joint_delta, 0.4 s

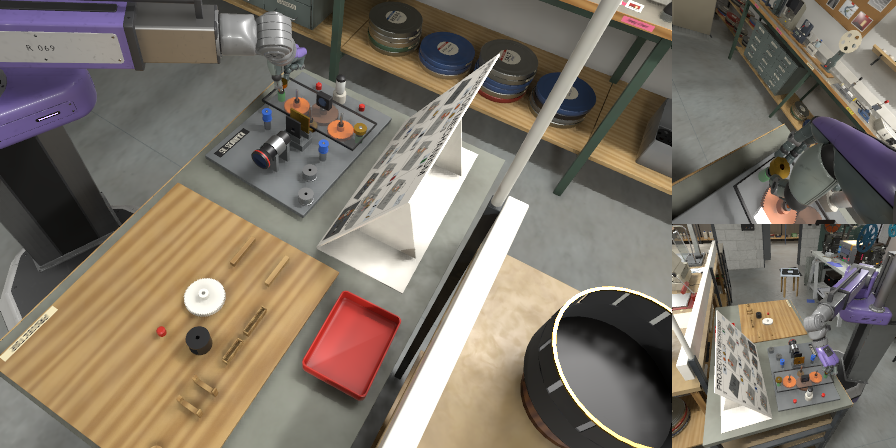R joints -61 87 116 36 -79 -79, 250 589 72, 0 0 -100, -71 70 0, 21, tips 15 29 121, 24 65 123, 6 66 123, -8 28 66, -17 31 57. Torso joints 662. Base. Camera 1034 111 842, -42 37 -83, 59 80 6

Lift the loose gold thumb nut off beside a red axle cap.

R499514499499491508485t501518493i499492498m499490496r500501497l500500500 B500500500
